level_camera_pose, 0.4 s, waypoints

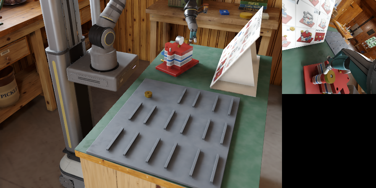R 247 536 1287, 0 100 0, -7 0 -100, 0, tips 26 63 90, 15 21 94, 4 35 103. Base. Camera 657, 0 55 84, 100 1 0
R562634572500600500493500400000t500500500i500500500m500500500 B500500500

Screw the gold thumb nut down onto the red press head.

Rt492506496i500498498m500492494
